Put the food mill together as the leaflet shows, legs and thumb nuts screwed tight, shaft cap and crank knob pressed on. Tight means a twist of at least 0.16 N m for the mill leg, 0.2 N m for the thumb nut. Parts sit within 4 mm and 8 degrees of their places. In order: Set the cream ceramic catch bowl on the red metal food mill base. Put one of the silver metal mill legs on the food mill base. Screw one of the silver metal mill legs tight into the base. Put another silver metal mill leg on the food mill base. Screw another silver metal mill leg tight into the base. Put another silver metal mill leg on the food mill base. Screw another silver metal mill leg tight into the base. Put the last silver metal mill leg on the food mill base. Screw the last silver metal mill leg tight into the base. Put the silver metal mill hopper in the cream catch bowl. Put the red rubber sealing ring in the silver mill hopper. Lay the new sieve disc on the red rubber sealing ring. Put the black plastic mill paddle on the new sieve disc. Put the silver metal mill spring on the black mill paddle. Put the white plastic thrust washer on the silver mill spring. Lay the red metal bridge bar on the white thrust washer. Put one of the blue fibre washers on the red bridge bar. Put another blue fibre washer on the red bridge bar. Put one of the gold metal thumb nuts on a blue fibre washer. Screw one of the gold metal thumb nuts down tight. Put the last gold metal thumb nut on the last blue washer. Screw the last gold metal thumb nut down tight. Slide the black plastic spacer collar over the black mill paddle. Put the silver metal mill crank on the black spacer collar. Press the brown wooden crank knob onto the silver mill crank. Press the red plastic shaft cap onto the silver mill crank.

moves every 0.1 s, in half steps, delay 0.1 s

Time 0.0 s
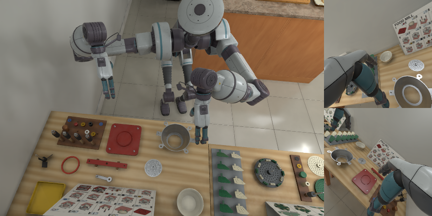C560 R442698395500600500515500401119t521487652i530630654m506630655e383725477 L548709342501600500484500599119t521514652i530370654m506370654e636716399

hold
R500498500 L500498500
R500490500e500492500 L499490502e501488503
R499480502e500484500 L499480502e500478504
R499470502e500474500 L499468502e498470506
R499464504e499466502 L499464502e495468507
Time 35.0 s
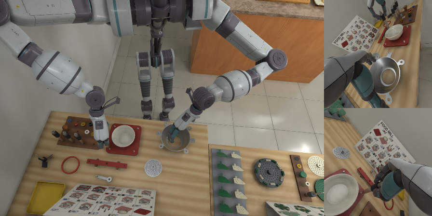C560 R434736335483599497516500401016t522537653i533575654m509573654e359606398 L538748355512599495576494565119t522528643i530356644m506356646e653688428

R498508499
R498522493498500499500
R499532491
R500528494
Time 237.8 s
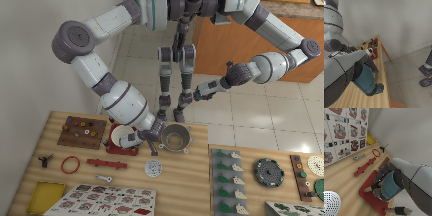C560 R469746332503599516401501514016t520539653i534577654m509576654e431620377 L565723391499600501599501514023t521472653i522412654m509446593e694679439

R496502499504596501500t501505499i500497499m500498499
R498500499504548501500t500499500i500499500m501500500
R501502498502480501500i500501500m500501500
R503502499501420498500t501499500m500501500e506480502
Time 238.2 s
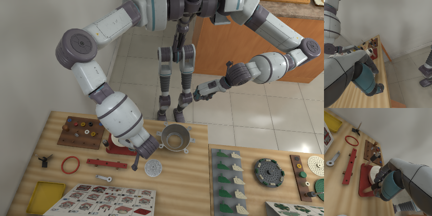C560 R468746331509598515413500549019t519537653i534577654m510577654e431624376 L564723391499600501599501514023t521472653i522412654m509446593e694679439

R506500500499384497500i500502500
R506500502498372499500t500499500i500503500m500502500
R506500502498370499500t500498500i500503500m500502499
R505500504498372499500i500501500m500502499
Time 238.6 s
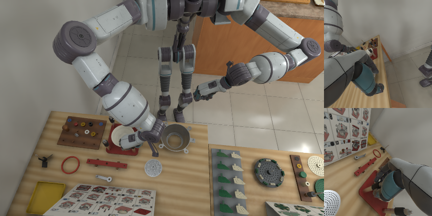C560 R469746331495598518405500468022t520536653i534580654m509579654e430616379 L565723391498600501599501514023t521472653i522412654m509446593e694679439

R505500504497372497500
R502500505497372497500
R500500506498372495500t501500500m500501501
R499498508498372495500i500501500
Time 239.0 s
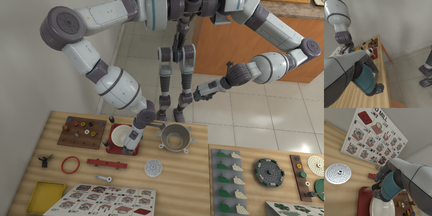C560 R469746331483598507464501407024t520535653i534580654m509580654e417610390 L565723391498600501599502514023t521472653i522412654m509446593e694679439

R497498507498374495500
R496500505498378495500e428488579
R495500502498384495500
R495500502500386496500
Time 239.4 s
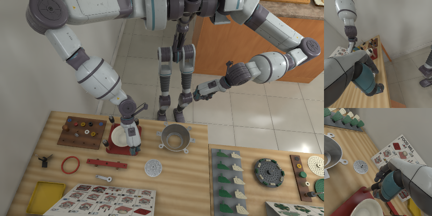C560 R469746332483598492546500411025t521535653i534581654m509581654e404607404 L564723392498600501599501514023t521472653i522412654m509446593e694679439

R494500504501400496500i500498500m500498500
R493500502501436496500i500496500m500495500
R498500499501486496500i500496500
R503500499503546497500t501502500i499500500m499500500
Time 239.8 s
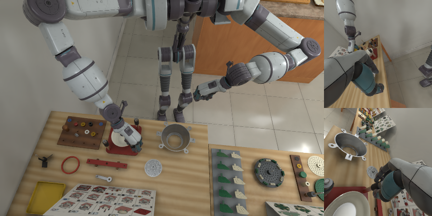C560 R468746332489598485581500441022t521535653i534578655m509577654e403605406 L565723391498600501599501514023t521472653i522412654m509446593e694679439

R504500500503588499500t501506499i499499499m500500499e494516498
R504500500502610501500t501512498i499496499m500497499
R506502500499616502500t501515496i500494498m500494498e519532462
R506500496499620504500
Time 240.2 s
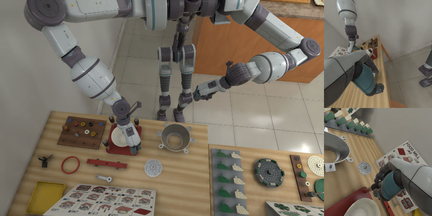C560 R469746332485599496526500403017t520539653i533577654m509576654e404610403 L565723392499600501599501514023t521472653i522412654m509446593e694679439

R504502495500624504500t503513496i499494498m499495498e572516419
R504502495500628504500i499494499
R502500494500630504500
R502502494502628505500
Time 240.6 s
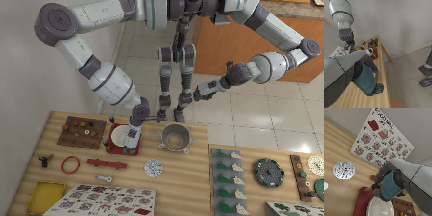C560 R469746332488599509443501418016t520539652i534577654m508575653e418614388 L565723391499600501599501514023t521472653i522412654m509446593e694679439

R500502496503628503500
R498502495503628503500
R495502496503630503500
R495500496505628504500
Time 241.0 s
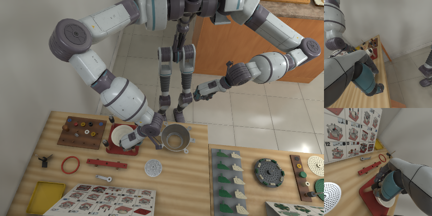C560 R469746332500599516400501492016t520539652i534577654m508575653e429620379 L565723391499600501599501514023t521472653i522412654m509446593e694679439

R494500498504628501500
R496500499504594501500
R498500499502546501500
hold
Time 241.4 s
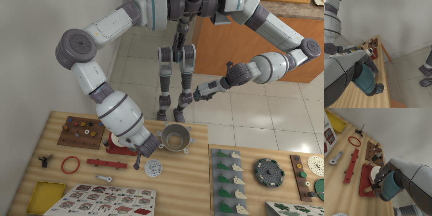C560 R468746331510599514415501553016t520539652i534577654m508575653e430625377 L565723391499600501599501514023t521472653i522412654m509446593e694679439

hold
Rt504512497
Rt502507499i499496499m500498499
R498500499500504500500t500502500i500499500m500499500
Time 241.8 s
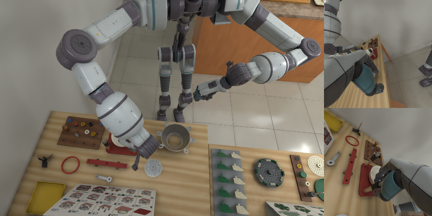C560 R469746331509599514415500553016t520539653i534577654m508575653e430625377 L565723391498600501599501514023t521472653i522412654m509446593e694679439

R499500497500490500500t500499500i500501500m500501500
R501502498501444498500e502488501
R503502499501400498500i500501500m500501500
R506500502498376499500t500499500i500502500m500501500
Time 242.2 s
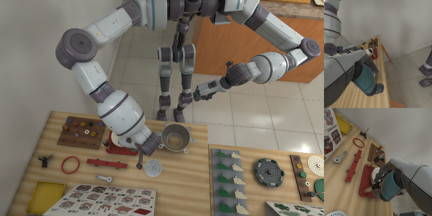C560 R468747331505598518403501523020t520537653i534578654m508577654e431623377 L565724391499600501599501514023t521472653i522412654m509446593e694679439

R507498503498372499500m500502500
R507498505498372499500e464464533
R504500506497372497500e443468549
R502500505497372497500
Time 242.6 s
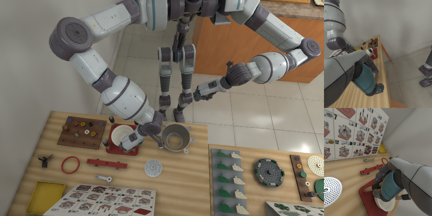C560 R469746331489598515420501439022t520537653i534580654m508579654e425615383 L565723391498600501599502514023t521472653i522412654m509446593e694679439

R502498507497372497500i500501500
R502500507497372497500
R500500506498372495500
R496498505498376495500e418488588
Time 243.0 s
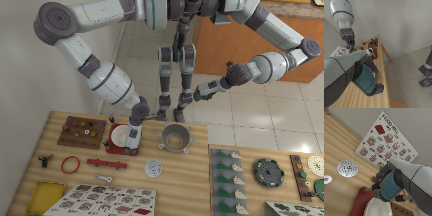C560 R469746332481598501497501400023t520536653i534580654m508579654e409611397 L565723391498600501599502514023t521472653i522412654m509446593e694679439

R494498504498380495500t500501499
R494498504500384496500
R495502502502388494500t501500500m501501501
R494500500501418496500t501498501i500496500m501497501
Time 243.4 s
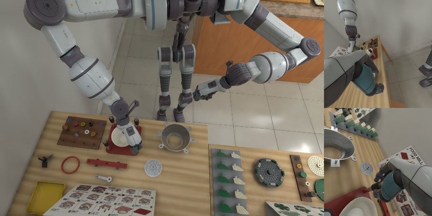C560 R469746332486598487570500429023t520536652i534581654m508579654e403606406 L565723392498600501599501514023t521472653i522412654m509446593e694679439

R496500500501460496500
R500500500501518496500t501500500i499500500m500499500
R503500499501570498500t501506499i499499500m500499499e487516506
R504500500502602501500t501512498i499496499m500496498
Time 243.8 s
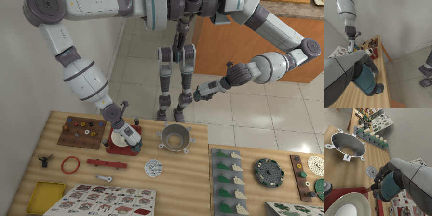C560 R468747331488599488568500427021t521536653i533579655m509577654e402607407 L565723391498600501599501514023t521472653i522412654m509446593e694679439

R506500500501610503500t501515496i499493498m500494497
R508500497501614503500t502513497
R506500496501620503500t503513497i499493498m499494498e555524431
R504500495500624504500
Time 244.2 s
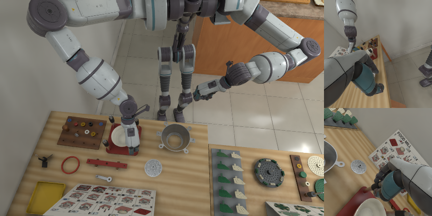C560 R469747332484599502496501400016t520539653i533577654m509575653e406613399 L564723391499600501599501514023t521472653i522412654m509446593e694679439

R504500495500628504500
R502502494500628504500m500496498
R500502496502628505500
R500502496502628505500
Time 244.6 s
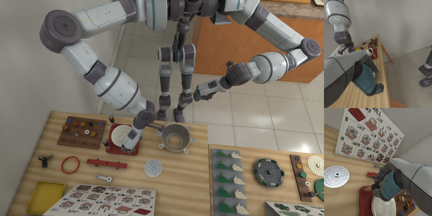C560 R469746332492599513421501439016t520539653i533577654m509574653e421617384 L565723392499600501599501514023t521472653i522412654m509446593e694679439

R498502495502630505500
R498500495503630503500
R495500496503630503500
R494500498504618501500
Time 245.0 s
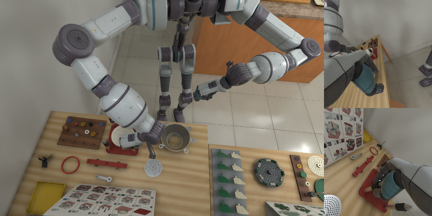C560 R469746332505599516403501523016t520539653i533577654m509575653e429623378 L565723391499600501599501514023t521472653i522412654m509446593e694679439

R497500497504574501500
R499500497504530501500t505513496
hold
hold
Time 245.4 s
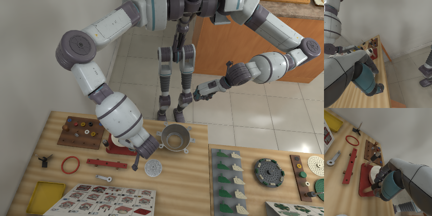C560 R469747332510598515416500554016t520539653i533577654m509575654e430626377 L565723391499600501599501514023t521472653i522412654m509446593e694679439

R499500497500500500500t504512497
R497500497500502500500t502506499i500497499m500498499
R496500499500496500500t499500500i500499500m500501500
R499500497498454499500t500499500i500501500e499490502
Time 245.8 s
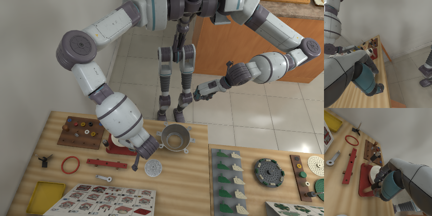C560 R468747332510598515415500553017t520538653i534577654m509575654e430626377 L565723391499600501599501514023t521472653i522412654m509446593e694679439

R503500499498408499500m500501500
R506502500498378499500t501500500i500502500m500501500
R507498503498372499500t500499500i500502500m500501500e483460521
R507498505498372499500i500502500m500502500e464464533
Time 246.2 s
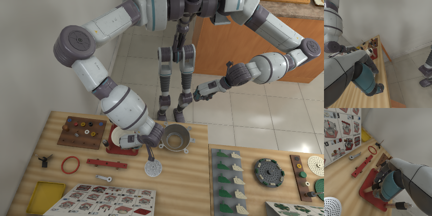C560 R469747331497598518401500483021t521536653i533579654m509578654e429620379 L565723391498600501599501514023t521472653i522412654m509446593e694679439

R505498504499372497500t500499499
R502502505499372497500m500501499
R502500505497372497500m500501500
R502498505497372497500t500499500m500502500
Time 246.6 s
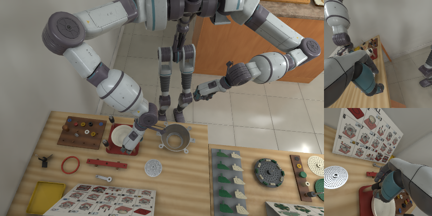C560 R469747331484598510450501413023t521536652i533580654m509579653e417614389 L565723391498600501599502514023t521472653i522412654m509446593e694679439

R500498506498372495500t500500501i500501500e406490592
R498498506498378495500
R495500507498384495500e439482575
R495498502498388495500t501500500
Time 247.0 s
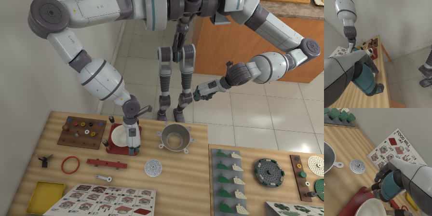C560 R469747332482598495532501405025t521535653i533581654m509581654e403611404 L565723392498600501599501514023t521472653i522412654m509446593e694679439

R494498500500388494500m500500501
R493500502501406496500t501503500i500497500m500498501
R494500500501446496500t501500500i500496500m500496500
R498500499501500496500t500499500i500495500m500495500
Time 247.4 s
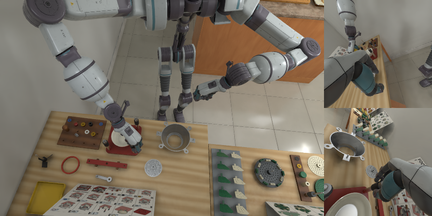C560 R469746332489598485581500442022t522536653i533579655m509579655e403606406 L565723391498600501599501514023t521472653i522412654m509446593e694679439

R503502499503556499500t500502500i500500499m500499500
R504500500502594501500t500508498i500499499m500499499e484534502
R506500500501608503500t501513497i499497499m500497498e498538484
R505500498499612502500t502514496i499495499m500496498
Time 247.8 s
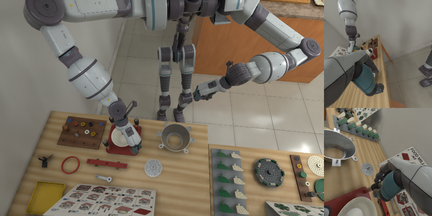C560 R469747332485599494541501409018t520539652i533578654m509577654e401611406 L564724392499600501599501514023t521472653i522412654m509446593e694679439

R507498494499618502500m500495498e543524439
R504500495501624503500i499494498e576514416
R505500493500626504500
R503500493502628507500
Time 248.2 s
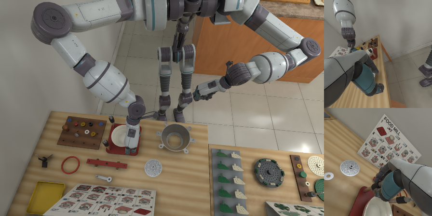C560 R469747332486599507460501408016t520539652i533577654m509575653e412615393 L565723391499600501599501514023t521472653i522412654m509446593e694679439

R500500494502628505500
R498500495502628505500
R498500495502628505500
R495500496503630503500
